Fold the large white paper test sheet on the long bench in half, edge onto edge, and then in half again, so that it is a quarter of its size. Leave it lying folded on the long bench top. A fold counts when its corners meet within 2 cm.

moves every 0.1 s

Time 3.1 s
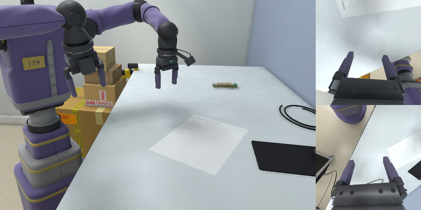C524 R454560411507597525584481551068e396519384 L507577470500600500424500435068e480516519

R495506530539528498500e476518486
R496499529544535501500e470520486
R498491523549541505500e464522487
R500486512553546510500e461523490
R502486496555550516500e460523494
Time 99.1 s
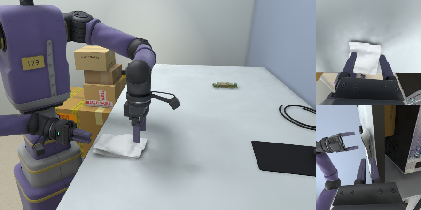C524 R448603422597516480484599504011e369572394 L486595413500600501479501402054e483546469

R492496494500499503500 L500492516500500500513
R485491488500498505500e488483484 L500485532500501500500
R482489486501498505500e485480483 L500483538
R483490485501498505500e483479485 L500484537500501500500
R483490485501498505500 L500484536500502500500
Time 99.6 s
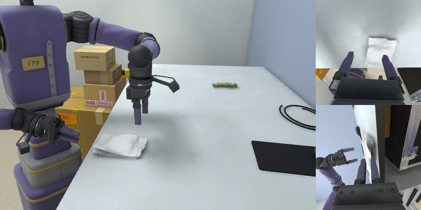C524 R440599415595525484475597504011e362563387 L487588430501600500478500403067e487543484

R483490485501498506500 L500483537
R483490486501498506500 L500483538501501501500
R484491487501498505500 L500484535501501501500
R490494492 L499490521
L499497507
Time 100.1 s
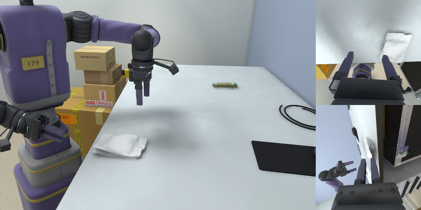C524 R433595409593533487467594505011e351553383 L487581445500600500476500403067e487538501

L499500501
hold
R499499501500500500540
R498499501500500500540
R499500500500500500540
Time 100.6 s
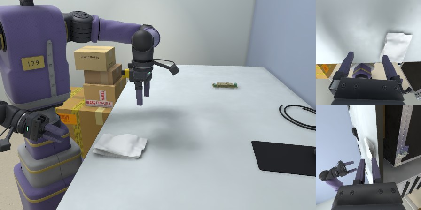C524 R433595409593533487467594505022e351553383 L487581445500600500476500403067e487538501

R499500500500500500540
R499499501500500500539
R499499501
hold
hold
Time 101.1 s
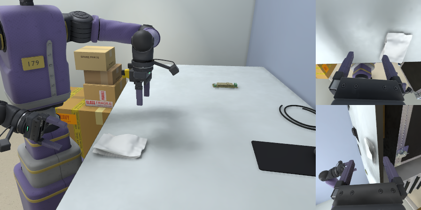C524 R433595409593534487467594505068e351553383 L487581445500600500476500403067e487538501

hold
hold
hold
hold
hold
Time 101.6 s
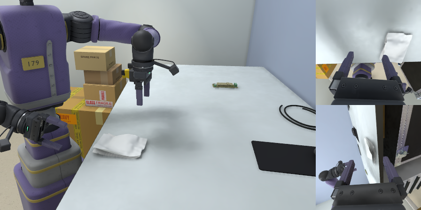C524 R433595409593534487467594505068e351553383 L487581445500600500476500403067e487538501

hold
hold
hold
hold
hold
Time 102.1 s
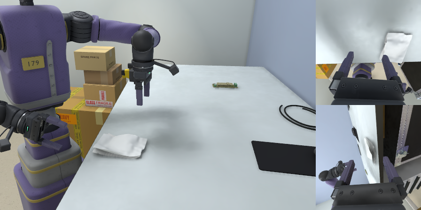C524 R433595409593534487467594505068e351553383 L487581445500600500476500403067e487538501

done
